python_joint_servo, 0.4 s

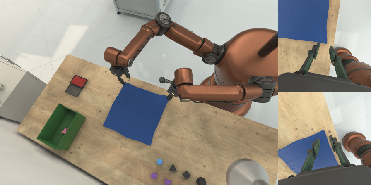R joints 32 122 -7 80 119 -103 -86, 498 -678 980, -1 0 -100, -99 13 1, 40. L joints 147 -3 -91 29 -42 90 -34, 493 -373 997, -2 -22 -98, -99 14 -1, 40. Torso joints 144. Camera 861 -232 1972, -29 -30 -91, -43 89 -16
right.servo_j([0.552, 2.128, -0.127, 1.405, 2.085, -1.791, -1.493])
right.gripper.move(0.040)
left.servo_j([2.570, -0.046, -1.580, 0.498, -0.726, 1.580, -0.587])
left.gripper.move(0.040)
torso.move(0.144)

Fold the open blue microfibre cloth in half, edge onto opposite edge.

right.servo_j([0.565, 2.105, -0.196, 1.414, 2.065, -1.723, -1.669])
left.servo_j([2.535, -0.082, -1.601, 0.541, -0.744, 1.466, -0.402])
torso.move(0.145)
